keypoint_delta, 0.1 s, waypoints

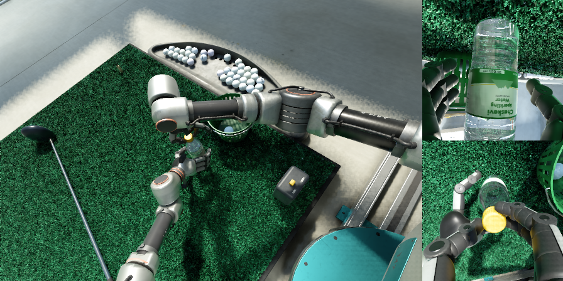R -182 590 339, 0 100 0, 85 0 53, 24, tips 0 -19 144, 23 12 145, 0 22 146, -23 77 145. L -185 725 341, 28 56 78, -94 0 34, 91, tips 0 55 145, 23 -54 146, 0 -54 147, -23 -55 147. Base. Camera 873, -15 87 47, 99 17 0

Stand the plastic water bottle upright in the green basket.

R500500500512501507487501492t500521491i500489496m500478491 L494494491498502500506502496t500501500m500500500r500500500 B500500500
